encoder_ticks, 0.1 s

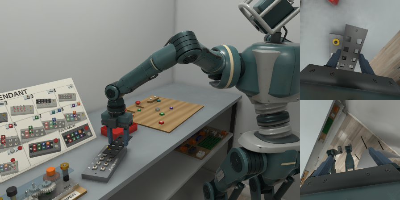R joints 74 52 -55 125 95 -114 71, 358 -212 205, 0 0 -100, 0 -100 0, 110. L joints 60 141 -106 95 -65 55 -86, -25 656 71, 0 -1 -100, -48 -87 1, 55. Torso joints 380. Base. Camera -919 695 549, 93 -17 -33, -18 -98 0
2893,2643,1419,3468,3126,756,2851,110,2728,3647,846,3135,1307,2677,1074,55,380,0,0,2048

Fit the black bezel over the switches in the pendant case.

2894,2642,1419,3467,3127,755,2851,110,2784,3630,814,2998,1331,2722,997,45,380,0,0,2048
